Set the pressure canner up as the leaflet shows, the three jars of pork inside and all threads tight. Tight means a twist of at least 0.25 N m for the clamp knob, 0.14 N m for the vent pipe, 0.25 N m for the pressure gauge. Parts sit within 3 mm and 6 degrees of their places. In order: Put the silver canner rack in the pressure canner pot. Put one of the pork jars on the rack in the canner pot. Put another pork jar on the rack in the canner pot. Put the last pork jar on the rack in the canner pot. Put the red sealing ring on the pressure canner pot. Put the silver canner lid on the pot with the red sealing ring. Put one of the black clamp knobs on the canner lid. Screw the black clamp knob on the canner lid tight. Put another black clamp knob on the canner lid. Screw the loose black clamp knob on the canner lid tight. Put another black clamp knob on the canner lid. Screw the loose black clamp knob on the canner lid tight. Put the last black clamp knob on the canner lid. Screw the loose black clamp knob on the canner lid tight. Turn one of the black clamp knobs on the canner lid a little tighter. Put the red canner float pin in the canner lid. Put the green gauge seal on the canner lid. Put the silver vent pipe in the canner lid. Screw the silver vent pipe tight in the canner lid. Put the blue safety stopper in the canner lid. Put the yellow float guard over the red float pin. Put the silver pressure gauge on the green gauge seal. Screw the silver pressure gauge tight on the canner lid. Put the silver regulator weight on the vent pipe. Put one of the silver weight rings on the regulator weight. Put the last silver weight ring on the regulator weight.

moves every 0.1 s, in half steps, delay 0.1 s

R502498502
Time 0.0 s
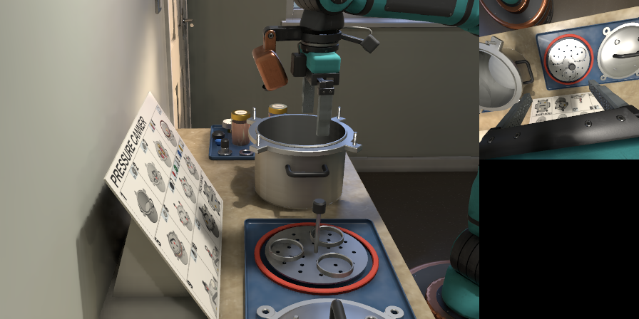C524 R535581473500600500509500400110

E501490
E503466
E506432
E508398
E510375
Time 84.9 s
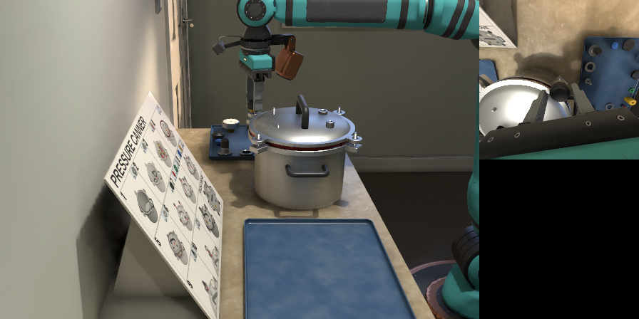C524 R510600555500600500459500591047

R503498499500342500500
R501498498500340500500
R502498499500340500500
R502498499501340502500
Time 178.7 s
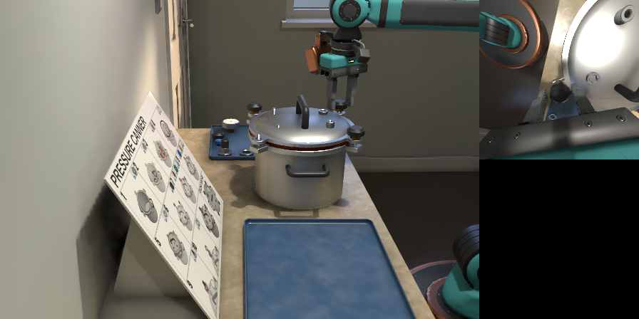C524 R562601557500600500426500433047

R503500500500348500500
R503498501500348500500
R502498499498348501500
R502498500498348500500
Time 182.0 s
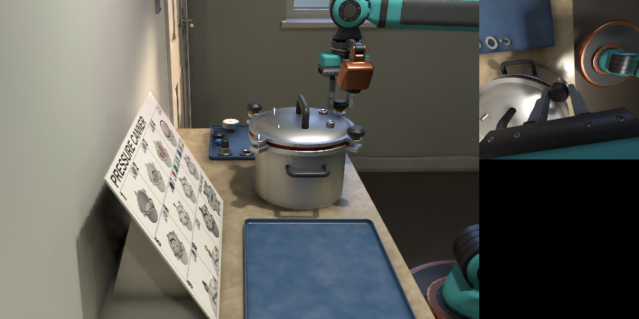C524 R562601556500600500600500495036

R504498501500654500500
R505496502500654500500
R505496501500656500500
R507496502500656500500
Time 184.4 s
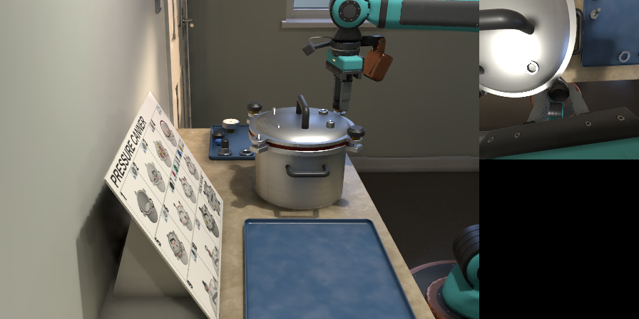C524 R562601557500600500485500599036

hold
hold
R502496500500500500514
R502496500500500500511
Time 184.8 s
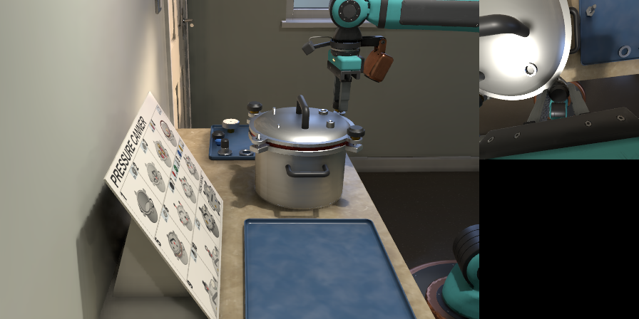C524 R562601557500600500488500599036

hold
hold
R502498500500494500500
R502498500500456500500
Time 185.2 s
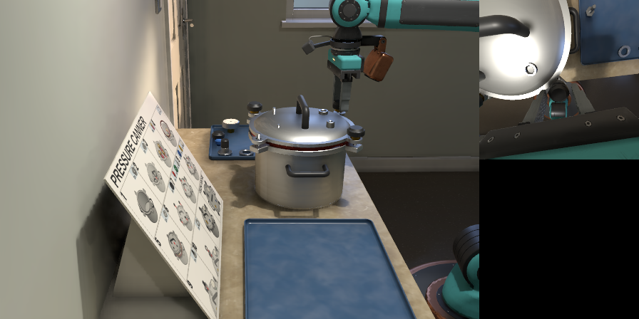C524 R562601557500600500488500599047

R502498500500410500500
R502498498500372500500
R502498499500352500500
R503498499499344502500
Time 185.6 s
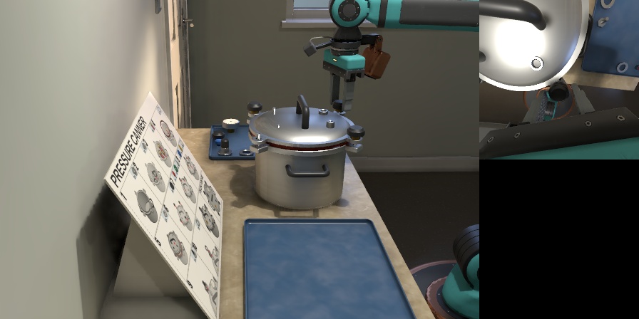C524 R562601557500600500448500585047

R503498500500342503500
R503498500501342502500
R503498501501342502500
R502498499500340500500
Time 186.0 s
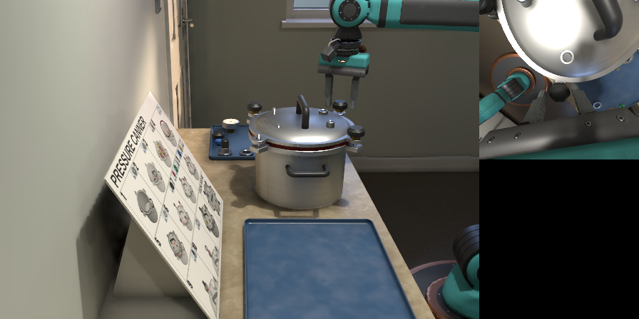C524 R562601557500600500402500520047

R502498500500340500500
R502498500500340500500
R502498501499342502500
R502498501499342502500
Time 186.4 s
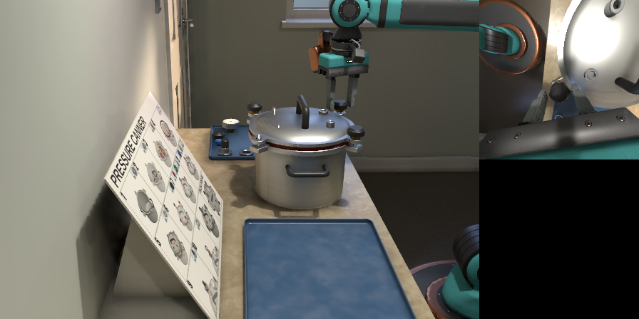C524 R562601556500600500419500442047

R503498500500342500500
R503498500500340500500
R502498499500340500500
R502498501500340500500
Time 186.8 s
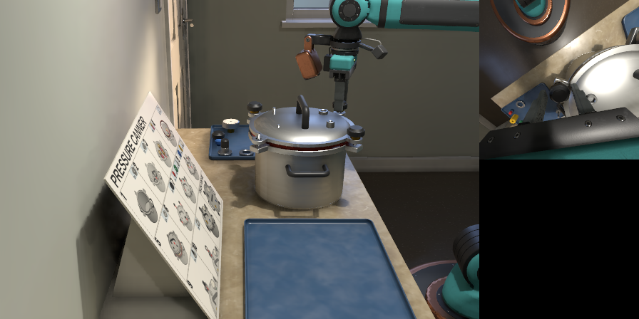C524 R563601557500600500487500401047

R502498500500342502500
R502498500500342502500
R502498501500342500500
R502498501500340500500
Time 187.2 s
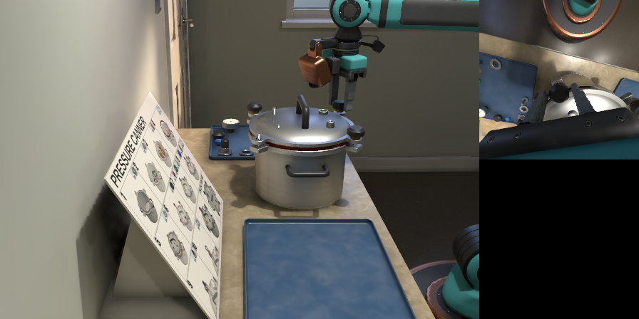C524 R563601557500600500564500423047

R503498500500340500500
R502498499500340500500
R502498499500342500500
R502498500500342500500
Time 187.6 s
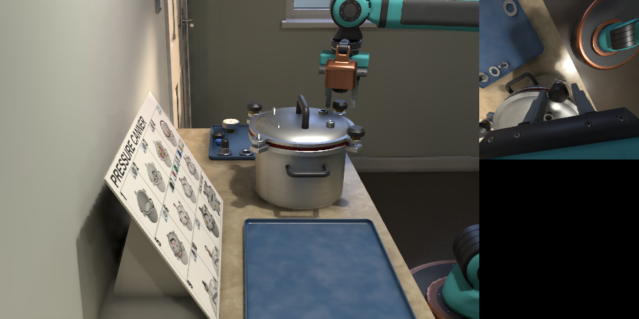C524 R563601557499600500600501495047

R502498500500342500500
R502498501500342500500
R503498499501348498500
R503498500501386498500
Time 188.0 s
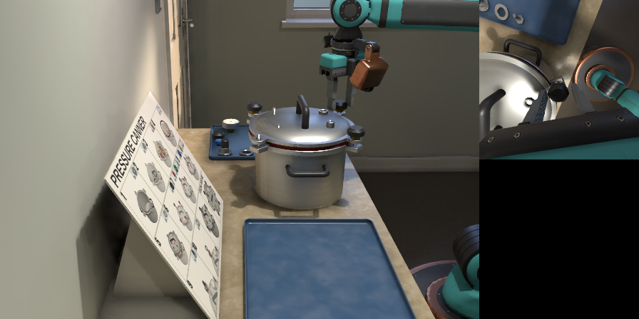C524 R563601557499600500572501569047

hold
R502498499500470500500
hold
hold
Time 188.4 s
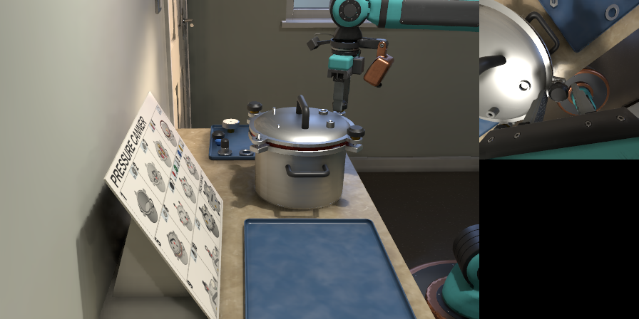C524 R563601557500600500540500592047

hold
R503498501
R503498501500500500460
R503498501500500500460
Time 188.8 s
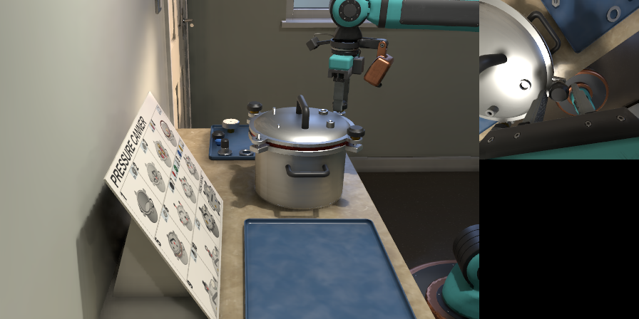C524 R562601557500600500539500592036

R503498501500500500464
hold
R503498501500524500500
R503498501500568500500
R503498501500612500500
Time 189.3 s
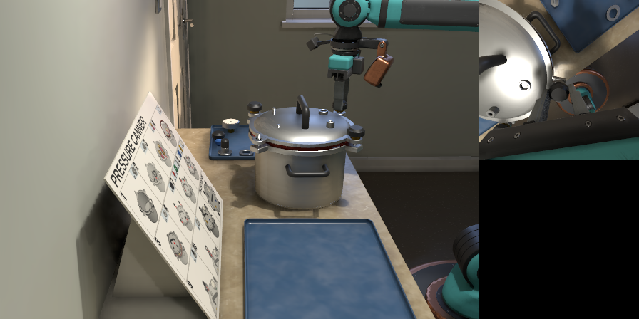C524 R562601557500600500548500588036

R503498501500640500500
R503498500500654500500
R503498503500658500500
R503498502500660500500
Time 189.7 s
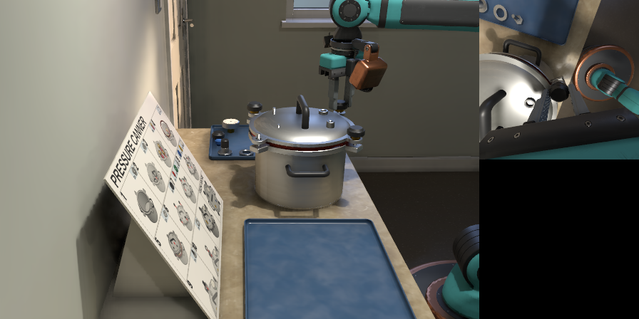C524 R562601556500600500594500533036

R503498503500660500500
R504498503500660500500
R504498502500660500500
R505498503500660500500
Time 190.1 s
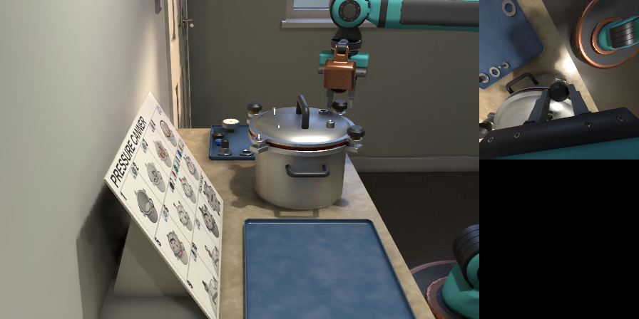C524 R562601556500600500589500454036

R505498502500660500500
R507498502500662500500
R507498501500662500500
R508496502498662499500
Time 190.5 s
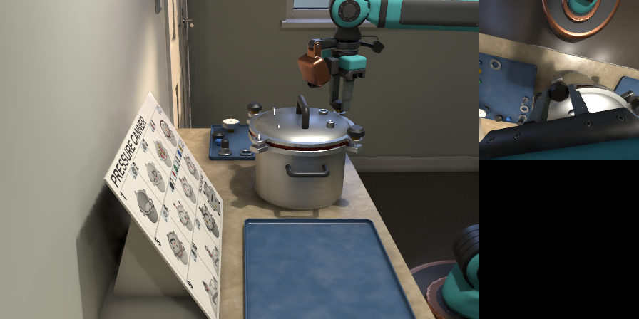C524 R562601556499600500526500403036

R508496500498660499500
R508496500498660500500
R506496501498660500500
R506496500497660499500
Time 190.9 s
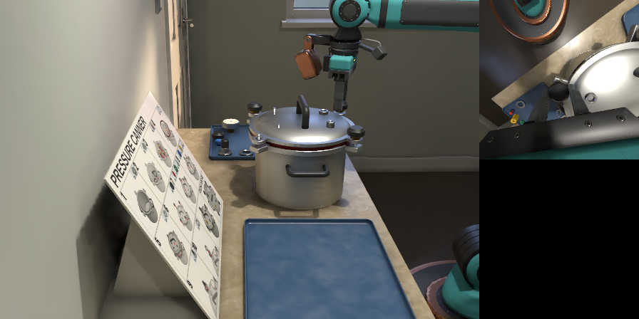C524 R562601557499600500447500415036

R507496500499660498500
R506496500499660499500
R506496499500660500500
R504496500500662500500
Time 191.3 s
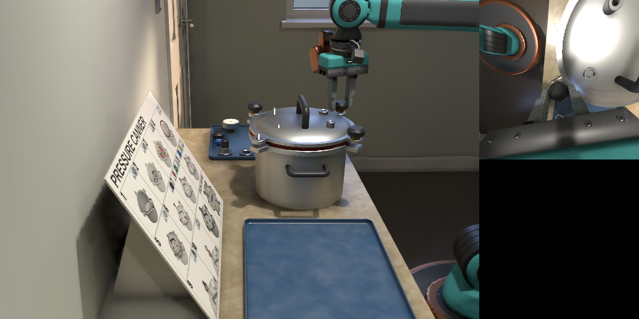C524 R562601557500600500402500481036

R504496499500662500500
R504498498500662500500
R504498499500660500500
R502498499498660501500
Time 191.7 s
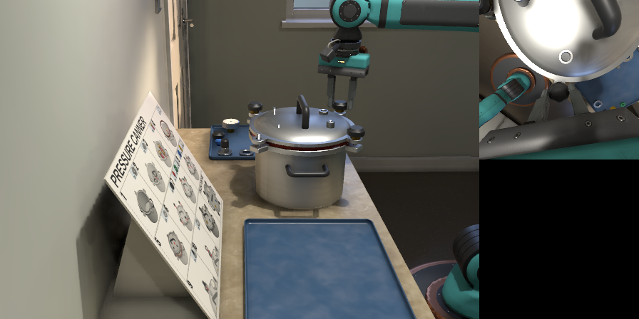C524 R562601557500600500420500559036

R502498499498660501500
R501496499500636500500
R501496498500590500500
R500496500500548500500
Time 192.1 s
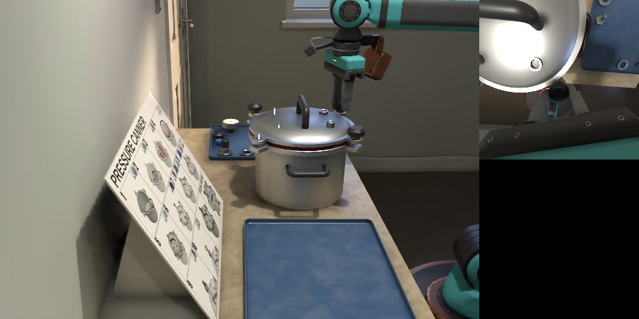C524 R563601557500600500480500598036

hold
hold
hold
hold
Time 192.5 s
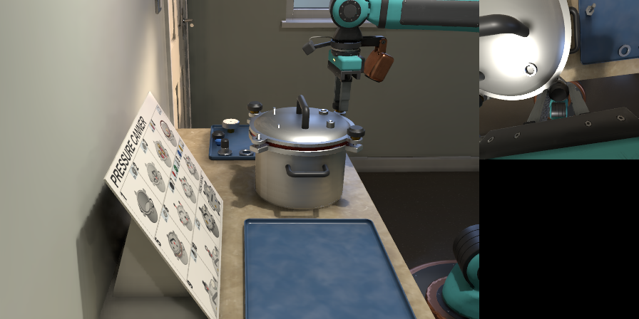C524 R563601557500600500489500599036

hold
R500496500500498500514
R500496500500498502511
hold
hold
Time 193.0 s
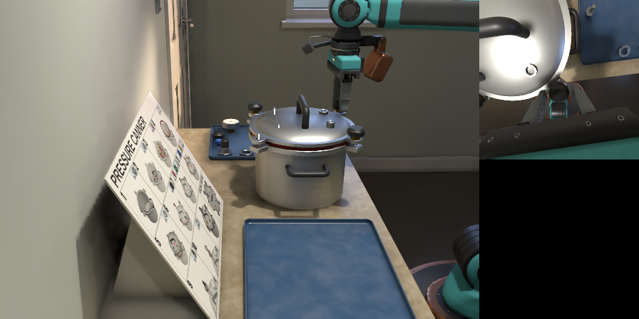C524 R562601557500600500488500599047

R504498500500476500500
R504500500500432500500
R504498501500388500500
R502498498500360500500
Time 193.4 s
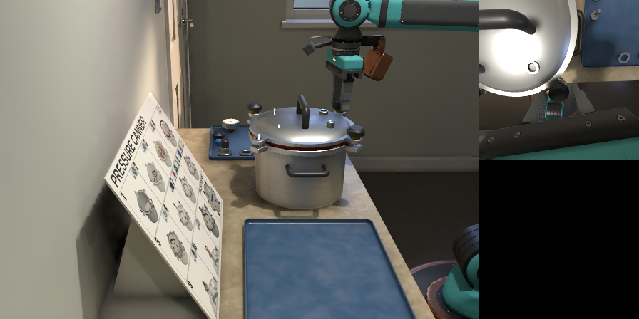C524 R562601557500600500464500593047

R503498499500348500500
R501498498502344501500
R501498499501342501500
R502498499501340502500
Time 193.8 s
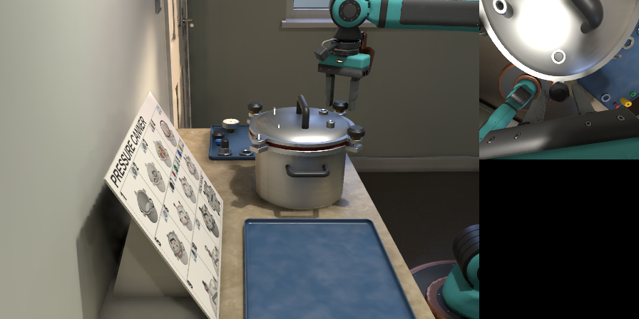C524 R562601556500600500408500540047

R503498501500340500500
R502498502500340500500
R502498502500342500500
R502498500500342500500
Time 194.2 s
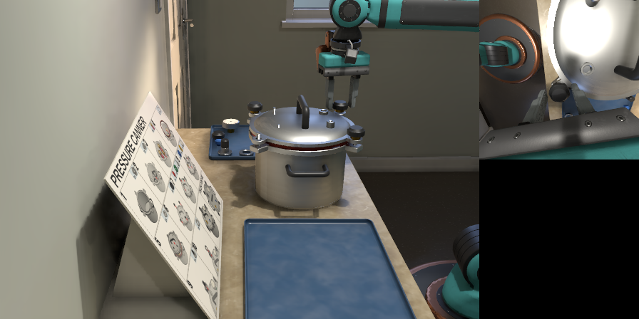C524 R562601556500600500408500460047

R502496501500342500500
R503496500500340500500
R503496500499340501500
R503498501498340501500
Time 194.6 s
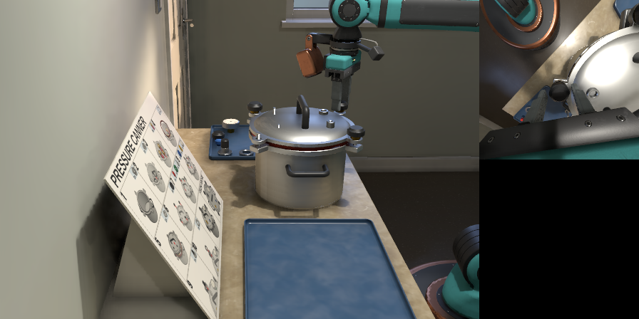C524 R562601556500600500467500405047

R503498501498342501500
R502498502500342500500
R502498500500342500500
R502498501500340500500
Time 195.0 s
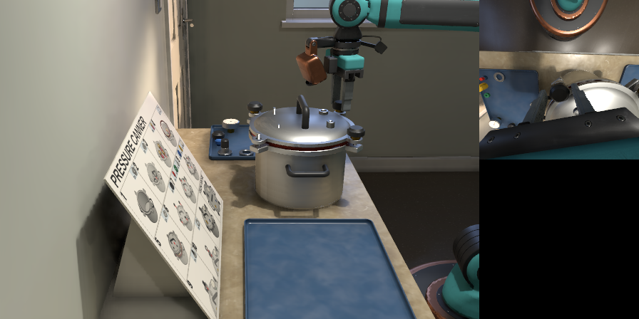C524 R563601557500600500547500412047

R503498499500340500500
R503498500500340500500
R503498500500342500500
R502498499500342500500
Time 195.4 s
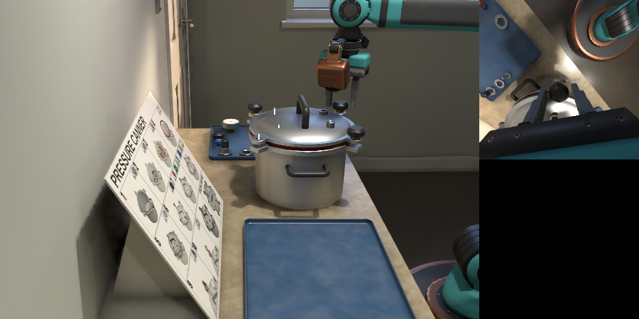C524 R563601557500600500597500475047

R502500499500342500500
R500500500500342500500
R502500500500340500500
R502498501500340500500
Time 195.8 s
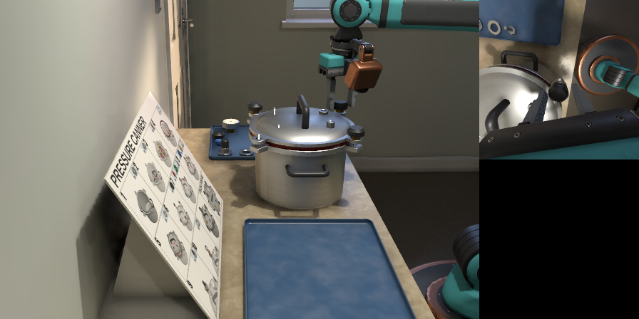C524 R563601557500600500585500553047

R502498501500366500500
R503498500500410500500
hold
R502498499
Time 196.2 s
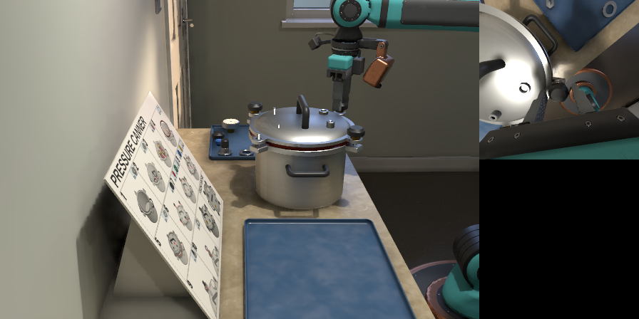C524 R563601557500600500542500591047

R502498499500494500500
hold
hold
hold
R503498501500500500460
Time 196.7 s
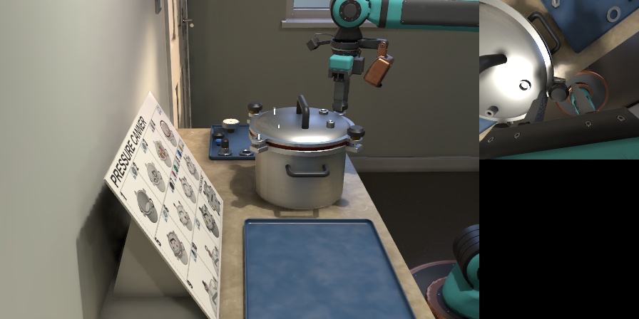C524 R563601557500600500539500592047

R503498501500500500460
R503498501500500500464
hold
R503498501500524500500
R503498501500568500500
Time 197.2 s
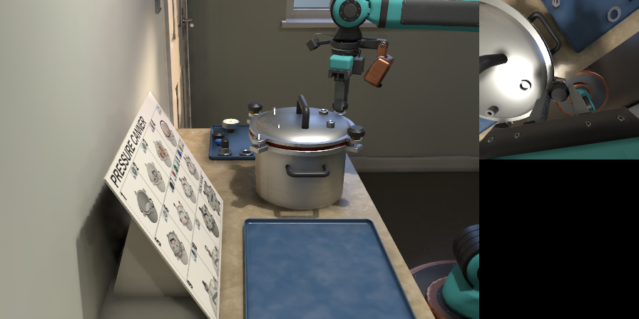C524 R562601557500600500539500592036

R503498501500612500500
R501498502500640500500
R501498502500654500500
R501498501500658500500
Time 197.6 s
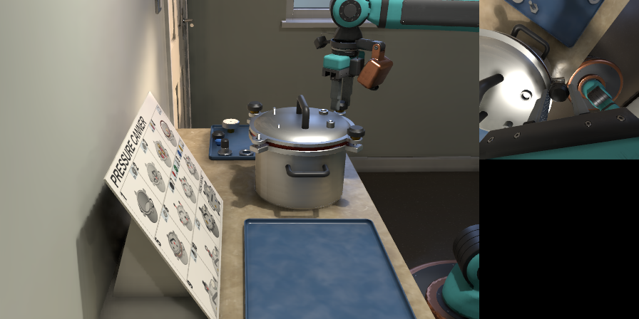C524 R562601557500600500580500560036

R502496501500660500500
R504496501500660500500
R504496501500660500500
R504496502500660500500
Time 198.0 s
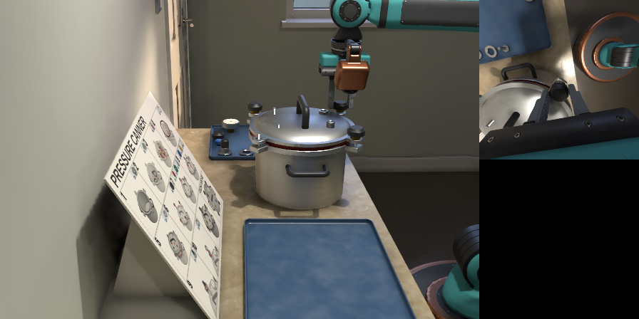C524 R562601556500600500599500483036

R504498501500662500500
R503498501500662500500
R504498502500662500500
R504496501499660502500
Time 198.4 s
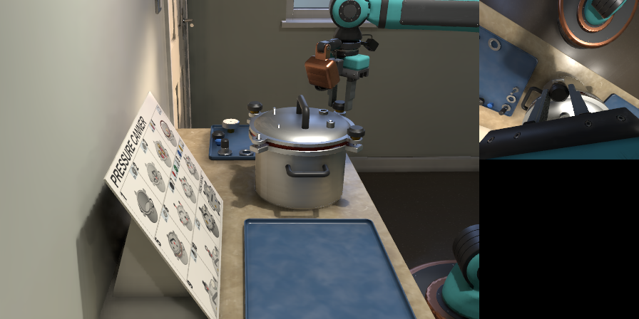C524 R562601556500600500554500416036

R504496500499660502500
R504496501498660499500
R504496500498660500500
R504496501498660500500
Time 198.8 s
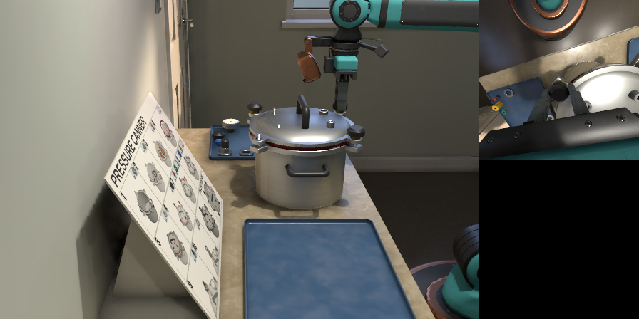C524 R562601557500600500475500403036

R504496500498660501500
R504496500498662501500
R503496500499662501500
R503496499499662502500
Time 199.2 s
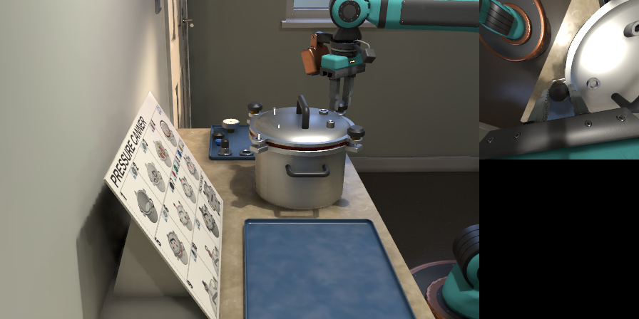C524 R562601557500600500412500452036

R503496499500660500500
R502496500500660500500
R502496500500660500500
R502496500500660500500
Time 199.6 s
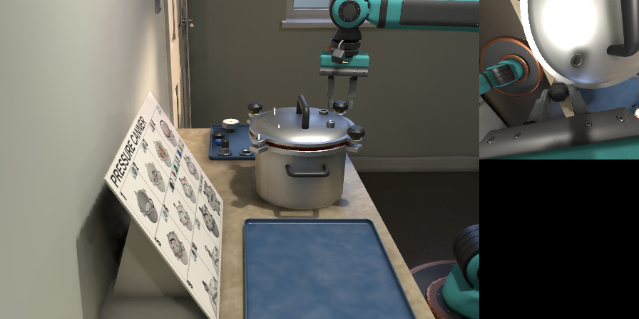C524 R562601557500600500405500532036

R503496501500660500500
R503496500500658500500
R503496500500634500500
R503496499500590500500
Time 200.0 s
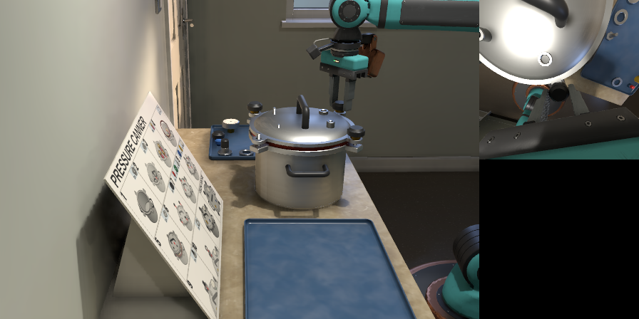C524 R562601557500600500459500591036

hold
hold
hold
hold
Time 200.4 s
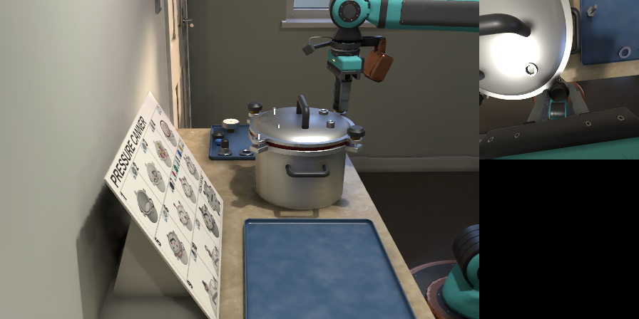C524 R562601557500600500487500599036

hold
R502494500500502500514
R502494500500502500511
hold
